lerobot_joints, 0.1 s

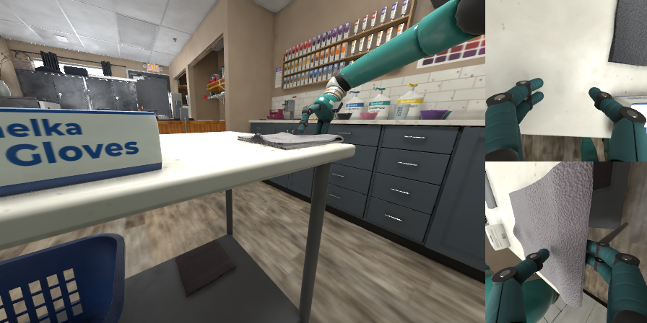R joints 86 104 -74 66 -29 90 -110, 464 -492 860, 2 68 -73, -1 -73 -68, 51, tips 0 -35 145, 12 34 147, -12 33 147. L joints 90 82 -24 116 -90 109 -35, 499 290 972, 30 0 -95, 1 -100 0, 70, tips 0 44 146, 12 -42 147, -12 -43 147. Torso joints 336. Head -34 14. Camera 166 -53 907, 80 -55 -25, -56 -83 0
{"right_j1.pos": 86.1, "right_j2.pos": 103.7, "right_j3.pos": -73.8, "right_j4.pos": 66.3, "right_j5.pos": -28.9, "right_j6.pos": 90.5, "right_j7.pos": -109.9, "right_grip.pos": 40, "right_thumb_x.pos": 0.0, "right_thumb_y.pos": -34.5, "right_thumb_z.pos": 145.4, "right_index_x.pos": 11.5, "right_index_y.pos": 33.5, "right_index_z.pos": 146.8, "right_middle_x.pos": -11.5, "right_middle_y.pos": 33.4, "right_middle_z.pos": 146.9, "left_j1.pos": 90.4, "left_j2.pos": 82.0, "left_j3.pos": -23.6, "left_j4.pos": 116.4, "left_j5.pos": -89.6, "left_j6.pos": 108.9, "left_j7.pos": -34.9, "left_grip.pos": 55, "left_thumb_x.pos": 0.0, "left_thumb_y.pos": 44.2, "left_thumb_z.pos": 145.7, "left_index_x.pos": 11.5, "left_index_y.pos": -42.5, "left_index_z.pos": 146.9, "left_middle_x.pos": -11.5, "left_middle_y.pos": -43.1, "left_middle_z.pos": 146.7, "t1.pos": 336.2, "pan.pos": -34.4, "tilt.pos": 14.3}

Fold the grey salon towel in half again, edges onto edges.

{"right_j1.pos": 86.3, "right_j2.pos": 103.6, "right_j3.pos": -73.7, "right_j4.pos": 65.8, "right_j5.pos": -29.0, "right_j6.pos": 90.9, "right_j7.pos": -109.8, "right_grip.pos": 34, "right_thumb_x.pos": 0.0, "right_thumb_y.pos": -29.5, "right_thumb_z.pos": 145.4, "right_index_x.pos": 11.5, "right_index_y.pos": 28.5, "right_index_z.pos": 146.8, "right_middle_x.pos": -11.5, "right_middle_y.pos": 28.4, "right_middle_z.pos": 146.9, "left_j1.pos": 90.4, "left_j2.pos": 82.0, "left_j3.pos": -23.6, "left_j4.pos": 116.4, "left_j5.pos": -89.6, "left_j6.pos": 108.9, "left_j7.pos": -34.9, "left_grip.pos": 55, "left_thumb_x.pos": 0.0, "left_thumb_y.pos": 44.5, "left_thumb_z.pos": 145.7, "left_index_x.pos": 11.5, "left_index_y.pos": -42.8, "left_index_z.pos": 146.9, "left_middle_x.pos": -11.5, "left_middle_y.pos": -42.7, "left_middle_z.pos": 146.7, "t1.pos": 336.2, "pan.pos": -34.4, "tilt.pos": 14.3}
